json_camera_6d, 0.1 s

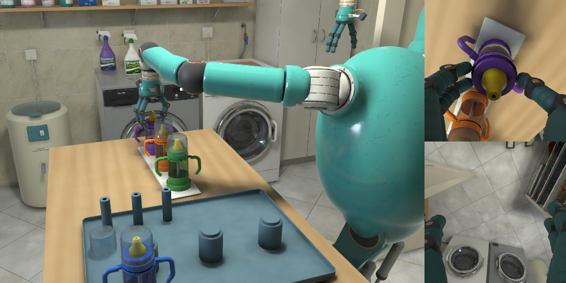R 500 -363 1553, 0 93 38, -79 23 -57, 126, tips 0 -75 146, 12 74 147, -12 74 147. L -205 -73 1408, 0 93 37, 74 -25 62, 57, tips 0 37 145, 12 -37 146, -12 -37 146. Base. Camera 580, 0 -93 -37
{"right": {"position": [0.500, -0.363, 1.553], "rotation": [0.618, 0.296, -0.728, -0.786, 0.230, -0.573], "gripper": 0.126, "thumb": [0.000, -0.075, 0.146], "index": [0.012, 0.074, 0.147], "middle": [-0.012, 0.074, 0.147]}, "left": {"position": [-0.205, -0.073, 1.408], "rotation": [-0.670, -0.278, 0.689, 0.743, -0.246, 0.623], "gripper": 0.057, "thumb": [0.000, 0.037, 0.145], "index": [0.012, -0.037, 0.146], "middle": [-0.012, -0.037, 0.146]}, "base": [0.000, 0.000, 0.000]}

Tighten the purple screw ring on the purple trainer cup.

{"right": {"position": [0.500, -0.363, 1.553], "rotation": [0.618, 0.295, -0.729, -0.786, 0.231, -0.573], "gripper": 0.126, "thumb": [0.000, -0.075, 0.146], "index": [0.012, 0.074, 0.147], "middle": [-0.012, 0.074, 0.147]}, "left": {"position": [-0.205, -0.082, 1.402], "rotation": [-0.673, -0.277, 0.686, 0.740, -0.247, 0.626], "gripper": 0.067, "thumb": [0.000, 0.043, 0.145], "index": [0.012, -0.042, 0.146], "middle": [-0.012, -0.042, 0.146]}, "base": [0.000, 0.000, 0.000]}
